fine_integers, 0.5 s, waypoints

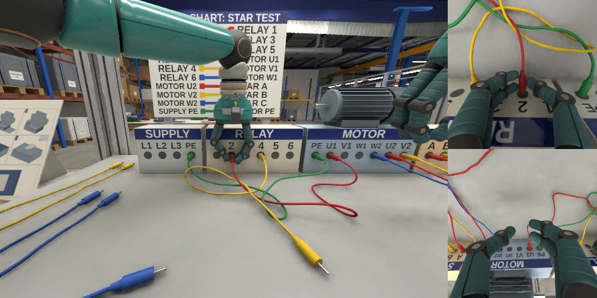R 441 -310 149, 22 -1 -97, 0 100 0, 22, tips 0 -20 146, 12 19 147, -12 19 147. L 592 -21 61, 10 0 -99, 4 100 0, 11, tips 0 15 145, 12 -14 147, -12 -13 147. Base. Head 0 15. Camera 199 0 184, 97 0 -26, 0 -100 0
44089,-31015,14904,48,29161,-71,2203,0,-2025,14575,1152,1894,14682,-1151,1884,14654,59202,-2147,6148,549,30375,-16,1110,0,1461,14512,1152,-1401,14667,-1152,-1317,14655,0,0,0,2,2585

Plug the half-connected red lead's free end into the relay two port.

44082,-30929,14828,6,29234,-51,2266,0,-2105,14567,1152,1988,14684,-1152,1977,14682,59002,-1947,5948,566,30240,-23,944,0,1235,14513,1152,-1118,14665,-1151,-1061,14661,-11,-13,0,7,2582
